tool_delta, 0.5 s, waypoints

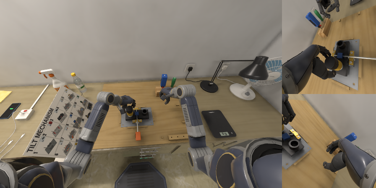R 162 575 427, 0 100 0, -35 0 94, 37, tips 15 21 124, 24 73 125, 6 73 125, -10 41 66, -21 39 60. L -85 619 382, 0 100 0, -74 0 -67, 56, tips 15 -11 124, 24 -82 126, 6 -82 125, -10 -41 63, -21 -39 58. Base. Head -4 50. Camera 759, 0 77 64, 100 0 0

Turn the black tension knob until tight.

R500500500500500500501t499501500i500500500m499500500r500500500l500500500 L501499499500499468501t500501500i500499500m500500500r500500503l500500501 B500500500
